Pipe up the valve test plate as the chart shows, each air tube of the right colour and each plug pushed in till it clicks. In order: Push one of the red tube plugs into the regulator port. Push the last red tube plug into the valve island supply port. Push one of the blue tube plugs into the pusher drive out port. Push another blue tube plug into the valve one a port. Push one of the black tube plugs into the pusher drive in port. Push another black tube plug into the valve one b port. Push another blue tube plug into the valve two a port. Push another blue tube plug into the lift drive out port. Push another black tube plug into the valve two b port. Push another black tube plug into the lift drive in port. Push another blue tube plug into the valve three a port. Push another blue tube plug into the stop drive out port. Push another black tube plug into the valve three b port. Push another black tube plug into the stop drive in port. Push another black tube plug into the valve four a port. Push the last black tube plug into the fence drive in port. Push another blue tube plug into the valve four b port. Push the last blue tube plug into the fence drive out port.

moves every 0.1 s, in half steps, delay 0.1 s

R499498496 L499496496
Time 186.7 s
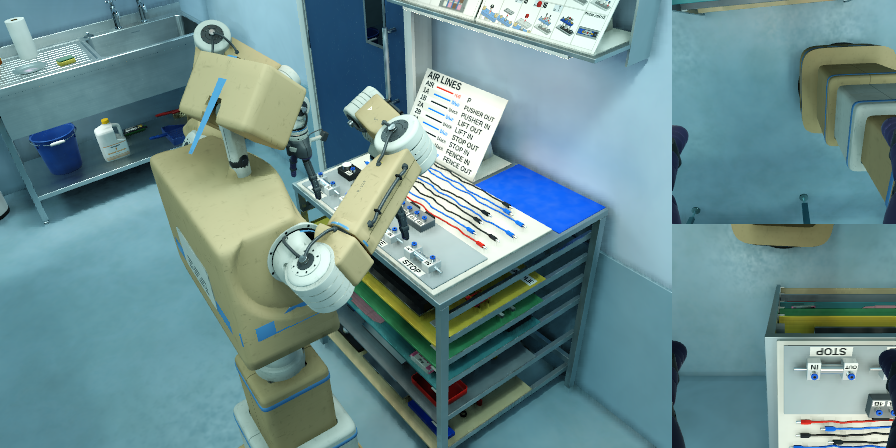C535 R507709540499600499451501587126t500426646i500574647e514632488 L454718604500600501549501413126t500575646i500426647e408616615

R499504496 L499502496
R499516494e498520502 L499516496e508508490
R499534494e498538502 L499534496e509518486
R499546494e498548502 L499544496e510530488
R497548497e499548504 L500546498e509536494
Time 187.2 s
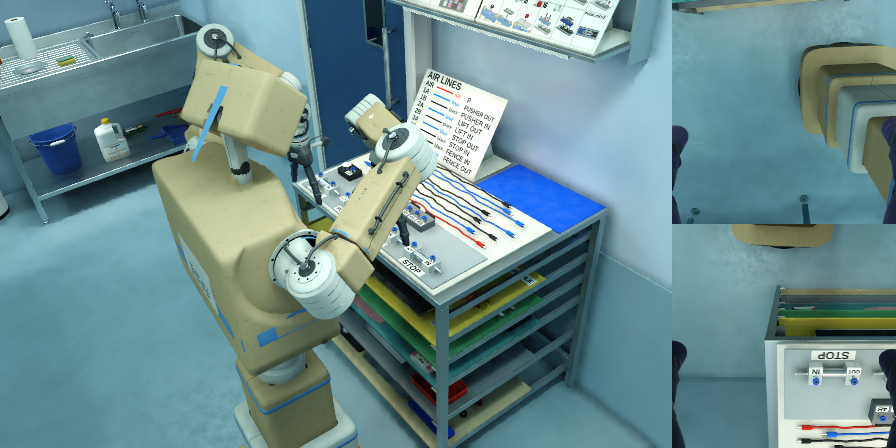C535 R507715540499600499451501587126t500426646i500574647e515636489 L454723604500600501549501413126t500575646i500426647e409618614

R497546497e499546504 L498544498e507538496
R499538496e498542502 L497538497e505536495
R499532496e498538500 L499532496e503532493
R499520496e494530501 L499520496e498526490
Le498512492
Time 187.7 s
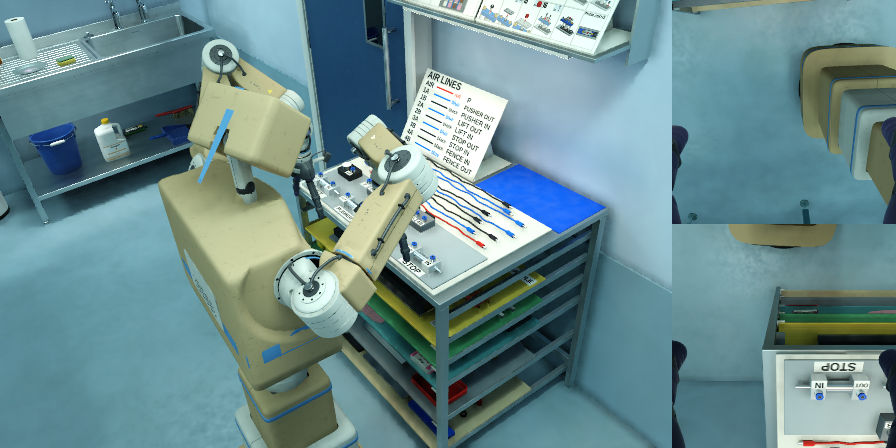C535 R507726540499600499451501587126t500426646i500574647e515648489 L454735604500600501549501413126t500575646i500426647e410627612

L499498496
hold
hold
hold
hold
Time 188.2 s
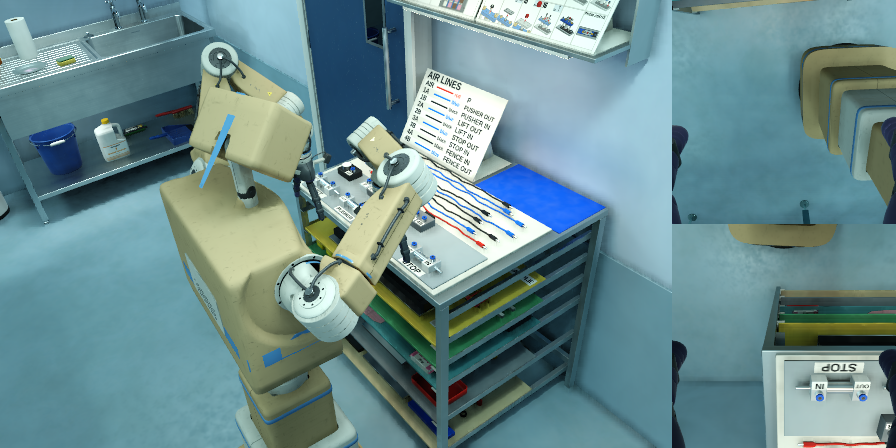C535 R507726540499600499451501587126t500426646i500574647e514649489 L454735604500600501549500413126t500575646i500426647e410628611

hold
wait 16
R506496490500510500500t500509500i500491500e501494496 L503494497498482492500t500491500i500510500e482520518
R515494486500520500500t500512500i500488500e506488488 L509492496495462485500t500488500i500512500e457542538
R523492485502530500500t500511500i500489500e509484484 L516490497490444476500t500489500i500511500e440552542
R529492481500538500500t500508499i500490499e510480479 L520490496485432471500t500492500i500511500e432552534
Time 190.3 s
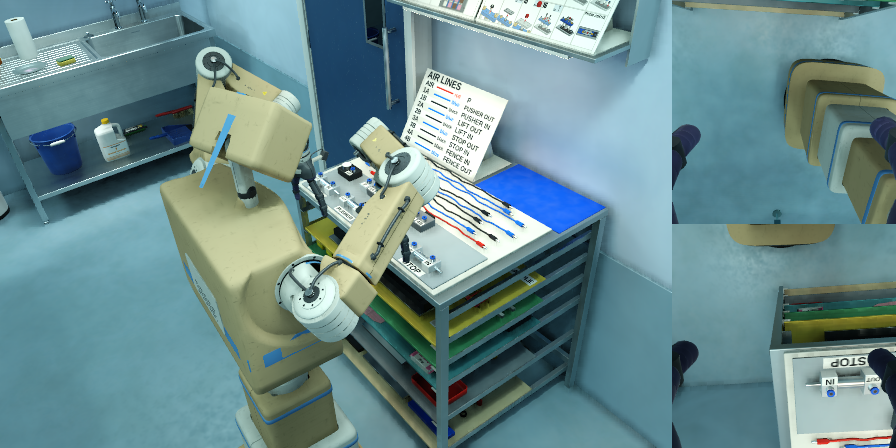C535 R509726539499600499460501592112t500435646i500564647e515648487 L456734604508600498564494424112t500565646i500436647e405632615

R532490478500542500500t500506500i500489500e508480480 L521488493478428468500t500493500i500511500
R534488476500542500500t500505500i500489500e508480480 L521488493475428469500i500511500
R534490476500542500500t500506500i500488500e507480478 L523488495471428470500t500494500i500511500
R535492474500542500500t500507500i500489497e507480476 L524488497465430471500t500494500i500511497
R534492476504540499500t500508500i500489493e512484473 L522490497459432472500t500493500i500511493
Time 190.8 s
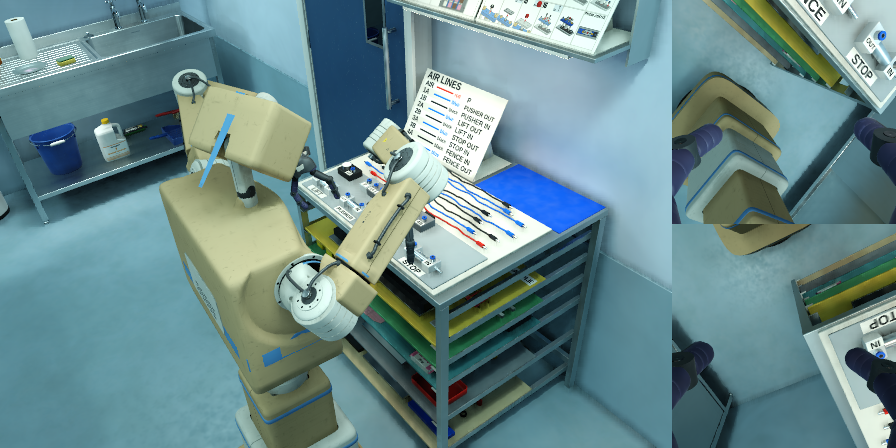C535 R518724534499600499498501600086t500445646i500548647e518642481 L463731603539592492590460485087t500555646i500452647e385648622

R532490477508540498500t500508500i500488487e522492469 L521492495455434473500t500492500i500512487
R530490477514538497500t500508498i500488486e534500458 L523490495453438474500t500492498i500512486
R528490477518536498500t500508495i500490491e540504448 L525488494449440474500t500492495i500510490e478678493
R528490479522534497500t500508492i500497496 L525490494444444478500t500492492i500504496e491660477
R528490479524534497500t500510489i500497499 L523492495440448479500t500491489i500503499e490626463
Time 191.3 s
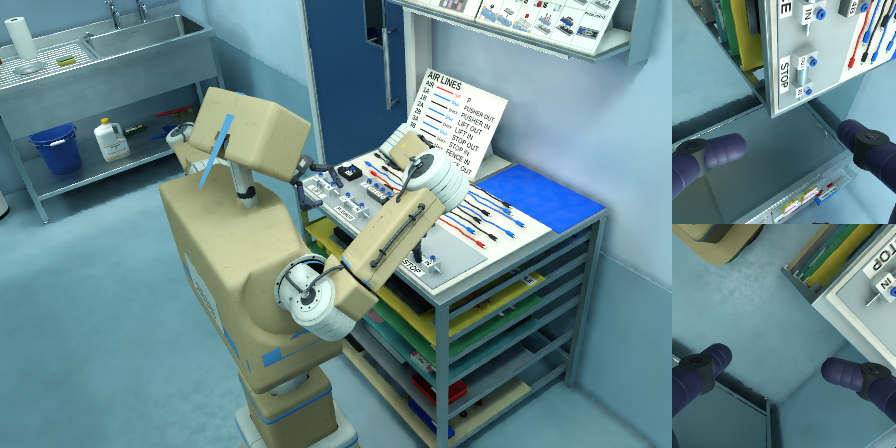C535 R526722529502599511533489594055t500458643i500530631e525640469 L471728603567573485567450556056t500542643i500470631e373686624

R526492478524534499500t500511488 L524490497438450479500t500489488e488602458
R526492478525534501500t500509494i500497499 L522490497434452482500t500491494e492588455
R526492480527532502500t500504503i500489496e535526439 L524490497431458483500t500496502i500508497
R527494482527530502500t500496503i500500499 L524490497431462485500t500506505i500501500
R527494482528530504500t500499497i500502501 L524490499429464485500t500501498i500499500
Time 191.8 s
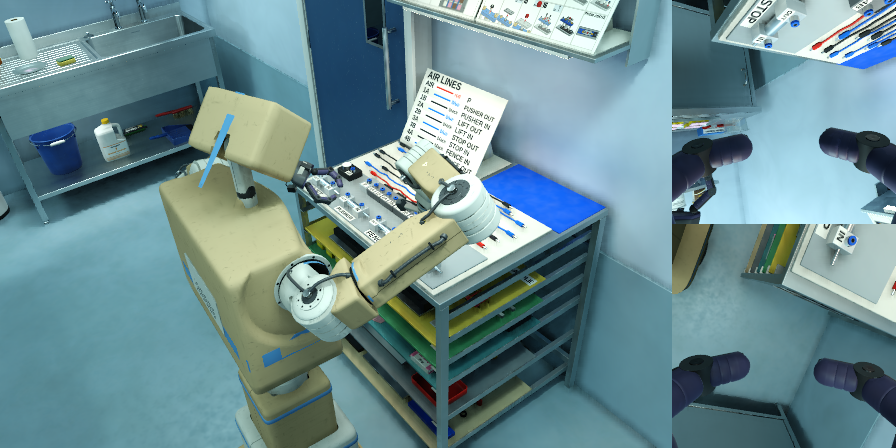C535 R533720525509594532560469574037t500470635i500523629e535644452 L478726602585549480527492596039t500530634i500475630e370714612

R524492480530530506500 L524490497423468486500t500498494
R522492479530528506500t500503496 L525488494421472487500t500495495
R522492481530526506500t500499500i500498499 L525488494422476489500t500500499i500502499
R519494485528524508500t500502500i500501500e524572443 L523488495428480491500t500499500i500499501
R517494486528522508500e532628458 L523490495431484495500
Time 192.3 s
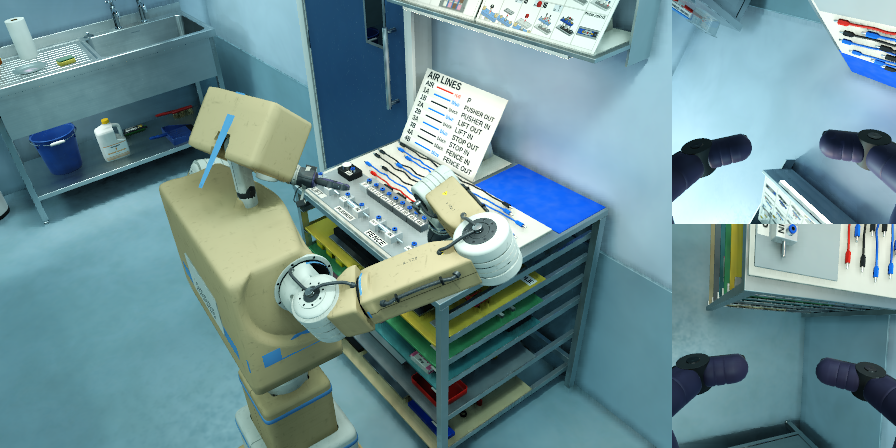C535 R540719522515585551576457548041t500470630i500527631e541651434 L485723602594526478505552585040t500530630i500473630e372729600

R523496483528522508500e526658468 L526490496428486500500
R528496479531524509500e507648468 L528486496423486505500
R528496479533524511500e490610457 L528486496421486512500
R524496480534522513500 L528486496417488514500
R520494481534520513500 L528484496420488516500
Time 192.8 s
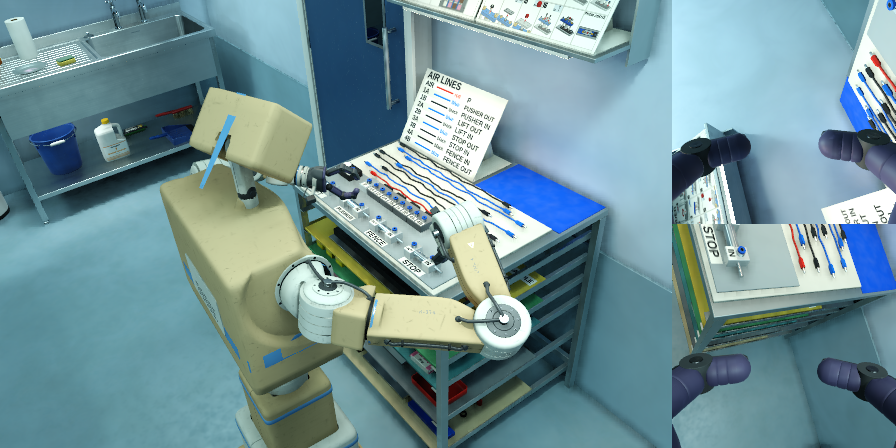C535 R547717518521567571589456515040t500472630i500528631e544685423 L494720601597514479492597524041t500529630i500472631e379735597

R522494481536518513500 L528484498420488516500
R525494482536516514500 L528486498418488516500
R525494482536516516500 L528486498418488518500
R523494483538514516500 L528486498418488518500
R521494485538512516500 L528486496420488516500e546506504
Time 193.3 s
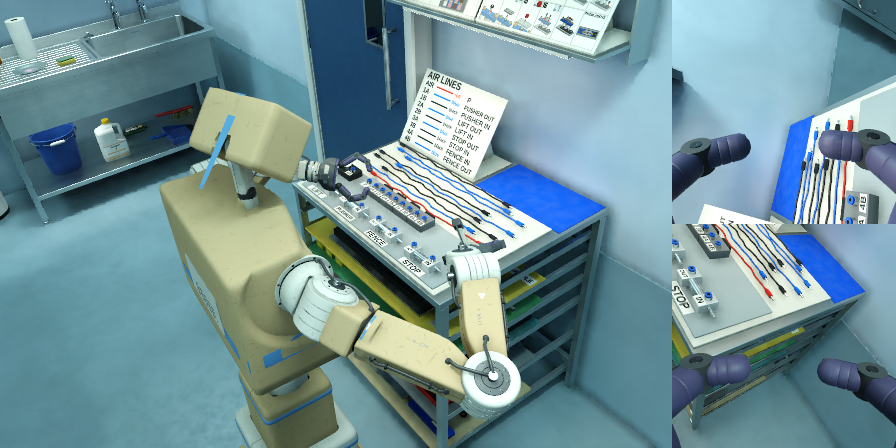C535 R554716514526546585594469488040t500472630i500528631e536697404 L502717600597514479478584450041t500529630i500472631e389736600

R523494485539512518500 L528486496420488516500e548506502
R523496485537510518500 L528486496420488516500
R522496487535508517500 L524488497425490515500
R518496490532506515500 L520490498436492514500
R514496491525504511500 L514490499447492512500
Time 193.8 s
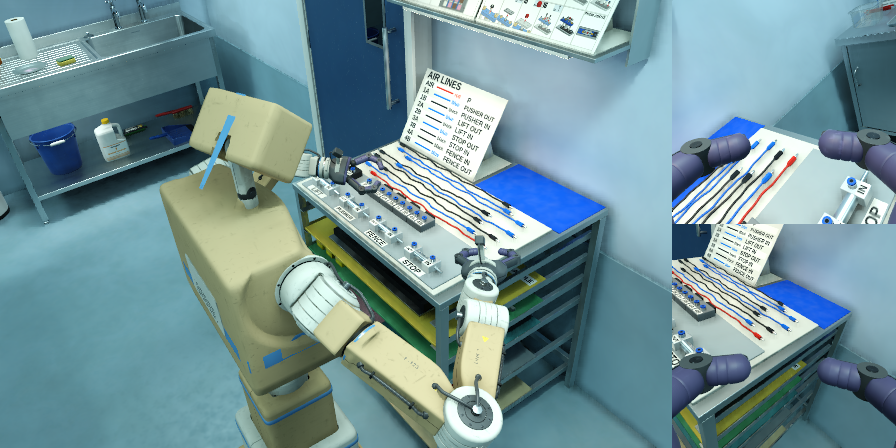C535 R561714511529522593596492472040t500472630i500528631e525703392 L510714599597513479477525406041t500529630i500472631e400737601

R508496492518502508500 L510492498463494508500
R503496495512502506500 L503494497479496505500
hold
hold
hold
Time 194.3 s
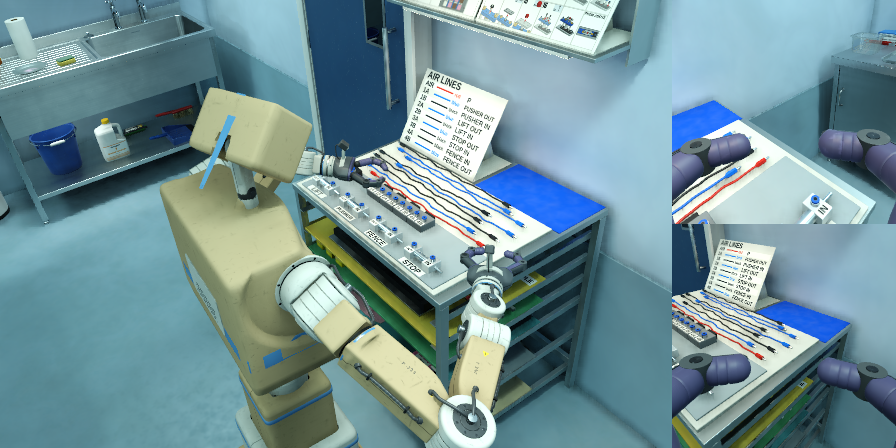C535 R563713510530513594595501469040t500472630i500528631e522705390 L512713599597514480480501402041t500529630i500472631e404737601

hold
R498496498
R496494499 L496496499
hold
L496496499
R496498499
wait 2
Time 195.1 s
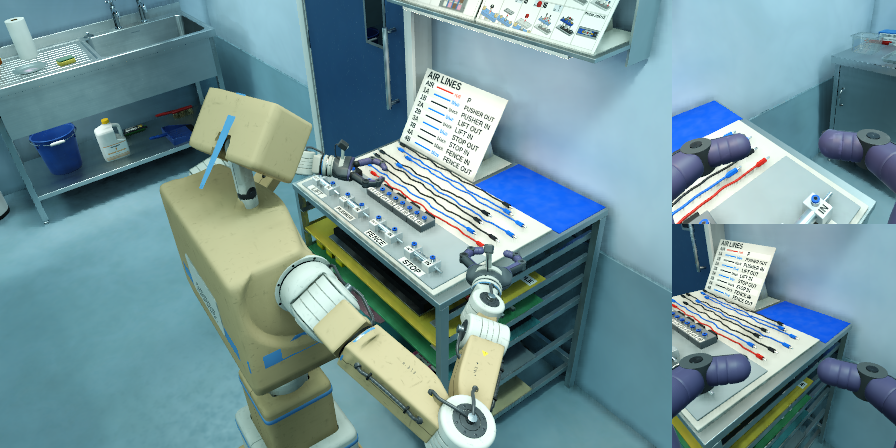C535 R562713510530513594595501469040t500472630i500528631e522705390 L512712599597514480480501402041t500529630i500472631e404737601

B499504498
B499510494
B498516491
B497523488
B496530484
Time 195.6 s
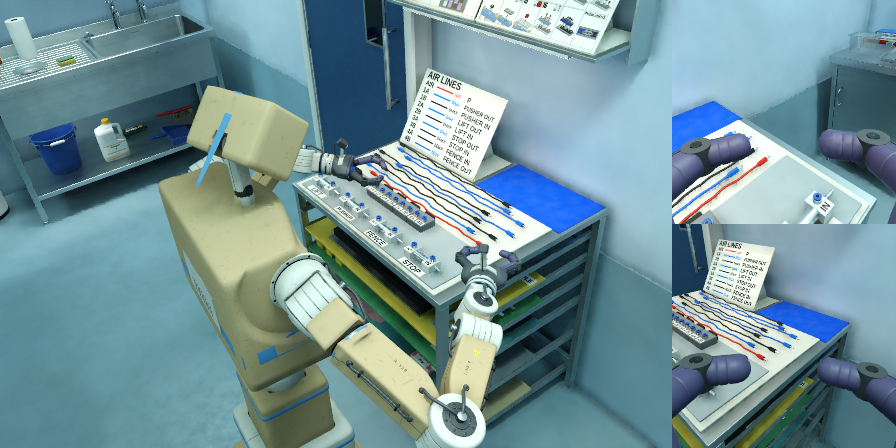C535 R560713511532513594595501468040t500472630i500528631e518705391 L511712601597514478478501403041t500529630i500472631e403737605

B495536480
B495542477
B494547474
B493551472
B493555469
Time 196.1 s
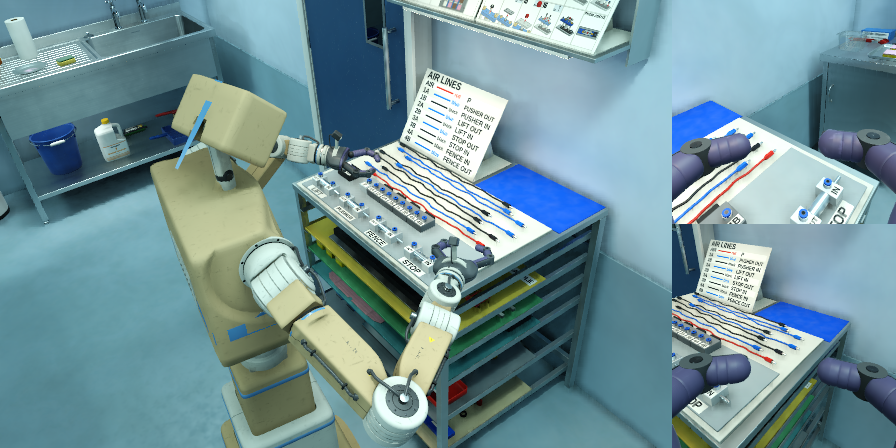C535 R549713517539513591592501461040t500472630i500528631e498705402 L507712611595514471471501404041t500529630i500472631e399737624

B493561466
B493563465
B493566464
B492566464
B492568463
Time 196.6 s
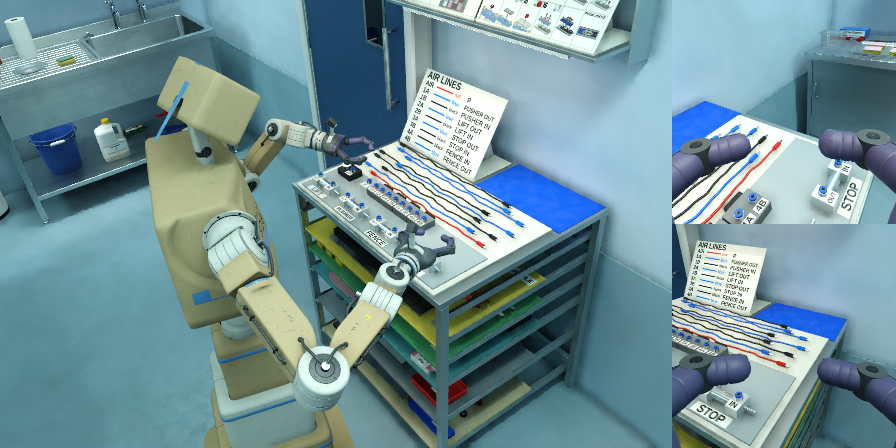C535 R531713531551513585586501448040t500472630i500528631e467705421 L502712630590514458458501409041t500529630i500472631e397737654

B492568463
B492570462
B492569462
B493566464
B493563465
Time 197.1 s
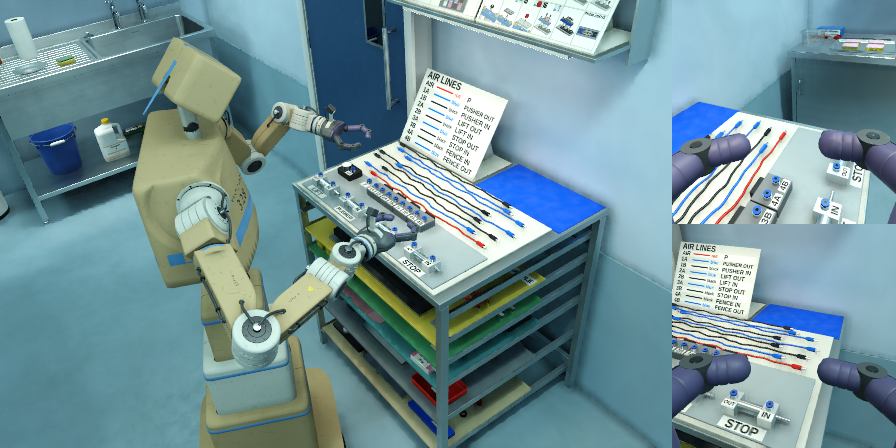C535 R514713548563513577577501437040t500472630i500528631e436705448 L499712650583514446445501416041t500529630i500472631e399737688

B493559467
B493558468
L496496501 B494552471
B494549473
B494543477
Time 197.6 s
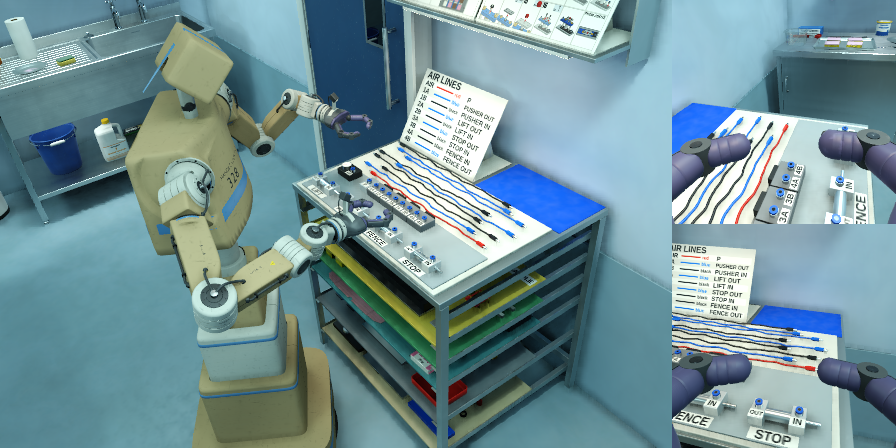C535 R502713564571513569569501428040t500472630i500528631e412705474 L500712667576514436436501423041t500529630i500472631e405737717

B495537480
B496532482
B497524486
B497519490
B498512494
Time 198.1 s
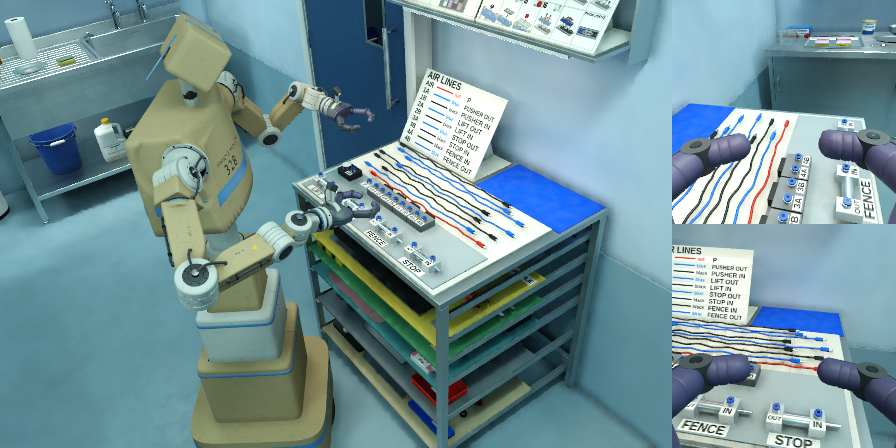C535 R496713573576513564564501424040t500472630i500528631e399705491 L501712676571514431431501428041t500529630i500472631e410737734

hold
hold
hold
hold
hold
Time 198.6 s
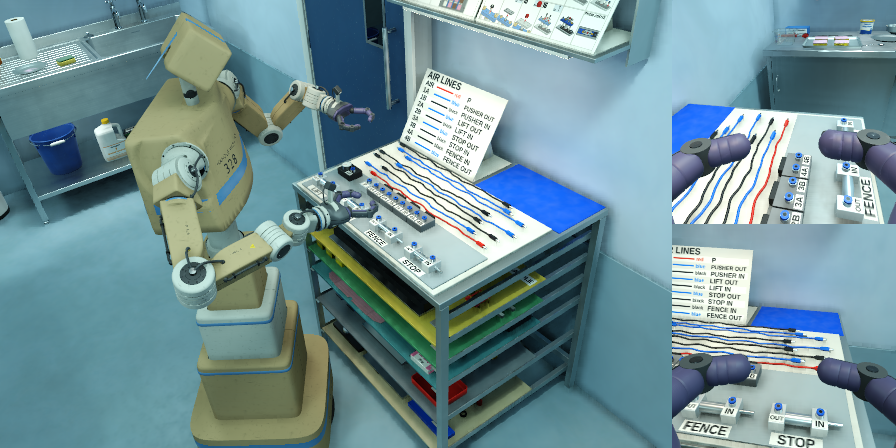C535 R496713574576513563564501423040t500472630i500528631e397705494 L501712677571514431430501428041t500529630i500472631e411737737

L497496505506508507500
L500496510513516513500
L503496522522526518500e554414568
L504496536529532520500e557384580
L504500554532532524500e555368570
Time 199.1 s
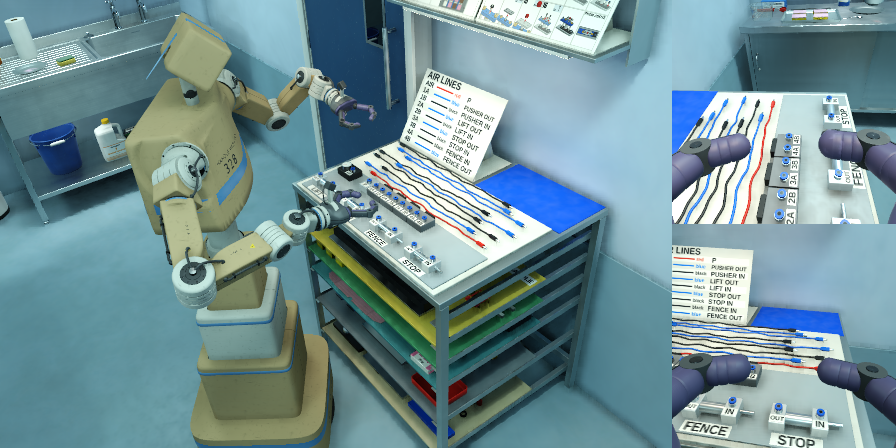C535 R496713574576513563564501423040t500472630i500528631e397705494 L501713678561526425423501437041t500529630i500472631e418727745

L505506567536530525500e552366548
L505520577540522524500e545376529
L506534583542512523500e540388514
L505548577544502523500e530408504
L503562569546494522500e526426496
